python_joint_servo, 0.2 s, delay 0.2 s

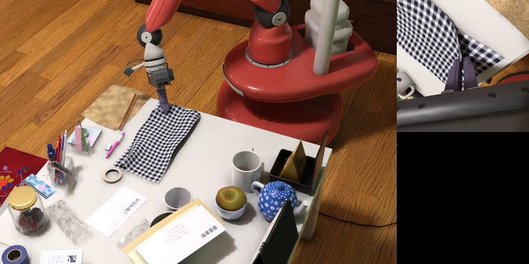R joints 0 28 9 116 43 39 -26, 501 172 26, 1 50 -87, -1 -87 -50, 6. Torso joints 94. Camera 847 1452 1188, -24 -68 -69, -93 36 -2
arm.servo_j([-0.006, 0.488, 0.157, 2.030, 0.751, 0.682, -0.451])
arm.gripper.move(0.006)
torso.move(0.094)

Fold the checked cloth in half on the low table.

arm.servo_j([-0.031, 0.389, 0.131, 1.989, 0.687, 0.795, -0.334])
arm.gripper.move(0.045)
